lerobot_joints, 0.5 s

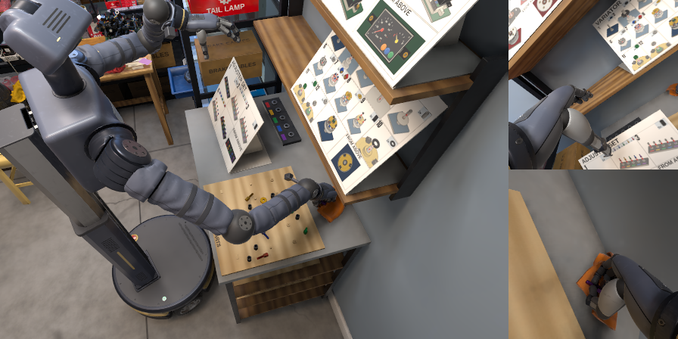R joints 41 43 -54 58 47 -35 4, 639 -415 1, 3 -18 -98, 99 17 -1, 0, tips 18 36 106, 19 54 108, 7 43 68, -10 42 61, -22 41 55. L joints 73 25 -41 125 42 -100 47, 511 45 492, 38 -15 -91, -85 34 -41, 96, tips 15 12 123, 21 -106 124, 4 -106 125, -13 -107 122, -28 -104 102. Torso joints 788. Base. Camera 74 -769 1082, 33 48 -81, 82 -57 -1
{"right_j1.pos": 40.6, "right_j2.pos": 42.8, "right_j3.pos": -53.6, "right_j4.pos": 58.1, "right_j5.pos": 47.4, "right_j6.pos": -34.8, "right_j7.pos": 3.7, "right_grip.pos": 0, "right_thumb_x.pos": 17.7, "right_thumb_y.pos": 36.4, "right_thumb_z.pos": 105.7, "right_index_x.pos": 18.8, "right_index_y.pos": 54.2, "right_index_z.pos": 107.7, "right_middle_x.pos": 6.7, "right_middle_y.pos": 43.4, "right_middle_z.pos": 68.0, "right_ring_x.pos": -10.1, "right_ring_y.pos": 41.6, "right_ring_z.pos": 60.6, "right_little_x.pos": -21.6, "right_little_y.pos": 40.5, "right_little_z.pos": 54.9, "left_j1.pos": 72.9, "left_j2.pos": 24.5, "left_j3.pos": -40.9, "left_j4.pos": 125.0, "left_j5.pos": 42.1, "left_j6.pos": -100.1, "left_j7.pos": 46.6, "left_grip.pos": 100, "left_thumb_x.pos": 15.0, "left_thumb_y.pos": 12.0, "left_thumb_z.pos": 123.1, "left_index_x.pos": 21.1, "left_index_y.pos": -105.7, "left_index_z.pos": 124.2, "left_middle_x.pos": 4.0, "left_middle_y.pos": -106.2, "left_middle_z.pos": 125.3, "left_ring_x.pos": -12.5, "left_ring_y.pos": -106.9, "left_ring_z.pos": 121.5, "left_little_x.pos": -28.1, "left_little_y.pos": -104.4, "left_little_z.pos": 102.2, "t1.pos": 788.4, "forward.pos": 0.0, "left.pos": 0.0, "turn_left.pos": 0.0}

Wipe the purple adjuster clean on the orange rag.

{"right_j1.pos": 37.2, "right_j2.pos": 46.0, "right_j3.pos": -52.6, "right_j4.pos": 63.8, "right_j5.pos": 45.0, "right_j6.pos": -35.2, "right_j7.pos": 7.4, "right_grip.pos": 0, "right_thumb_x.pos": 18.3, "right_thumb_y.pos": 38.7, "right_thumb_z.pos": 104.1, "right_index_x.pos": 19.3, "right_index_y.pos": 51.6, "right_index_z.pos": 106.5, "right_middle_x.pos": 6.7, "right_middle_y.pos": 43.5, "right_middle_z.pos": 67.3, "right_ring_x.pos": -10.2, "right_ring_y.pos": 41.6, "right_ring_z.pos": 60.6, "right_little_x.pos": -21.3, "right_little_y.pos": 40.5, "right_little_z.pos": 55.0, "left_j1.pos": 72.8, "left_j2.pos": 24.6, "left_j3.pos": -40.9, "left_j4.pos": 124.8, "left_j5.pos": 42.1, "left_j6.pos": -99.9, "left_j7.pos": 46.5, "left_grip.pos": 100, "left_thumb_x.pos": 15.0, "left_thumb_y.pos": 12.0, "left_thumb_z.pos": 123.1, "left_index_x.pos": 21.1, "left_index_y.pos": -105.7, "left_index_z.pos": 124.2, "left_middle_x.pos": 4.0, "left_middle_y.pos": -106.2, "left_middle_z.pos": 125.3, "left_ring_x.pos": -12.6, "left_ring_y.pos": -106.9, "left_ring_z.pos": 121.5, "left_little_x.pos": -28.2, "left_little_y.pos": -104.4, "left_little_z.pos": 102.2, "t1.pos": 788.4, "forward.pos": 0.0, "left.pos": 0.0, "turn_left.pos": 0.0}
